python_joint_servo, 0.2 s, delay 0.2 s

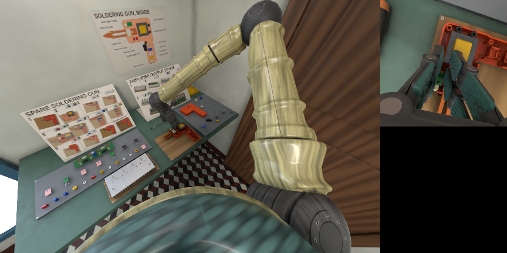R joints 123 29 39 115 -87 -67 -31, 680 -205 866, 9 -34 -94, -97 -25 0, 12. Torso joints 606. Base. Head -27 47. Camera 122 -36 1454, 61 -30 -73, -45 -89 0
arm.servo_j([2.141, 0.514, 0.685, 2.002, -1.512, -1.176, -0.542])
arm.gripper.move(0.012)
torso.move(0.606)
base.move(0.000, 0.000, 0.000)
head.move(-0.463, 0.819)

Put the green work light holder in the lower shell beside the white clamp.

arm.servo_j([2.127, 0.507, 0.676, 1.998, -1.524, -1.163, -0.533])
arm.gripper.move(0.009)
head.move(-0.460, 0.818)
